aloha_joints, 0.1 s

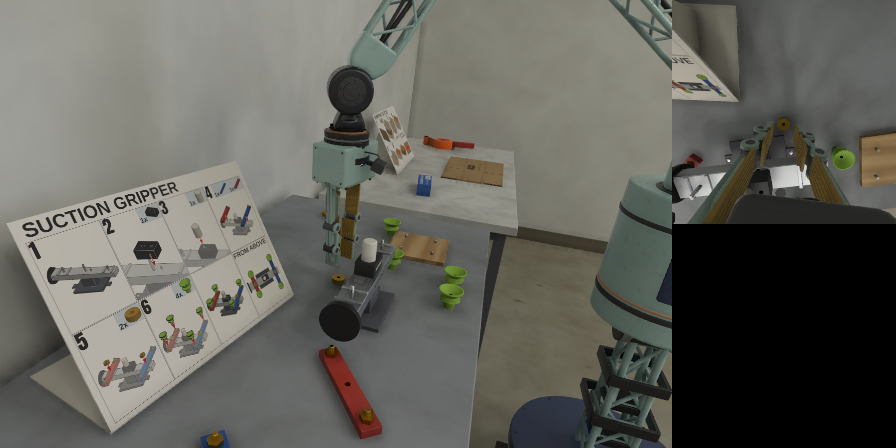R joints 67 50 99 0 32 39, 347 -738 79, 0 2 -100, -96 28 1, 41. Torso joints 240. Base. Camera 1178 -485 500, -88 -28 -38, -33 94 6
[1.166, 0.877, 1.726, 0.006, 0.554, 0.678, 0.23, 0.240, 0.000, 0.000, 0.000]

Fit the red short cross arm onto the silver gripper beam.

[1.164, 0.886, 1.735, -0.003, 0.525, 0.680, 0.23, 0.240, 0.000, 0.000, 0.000]
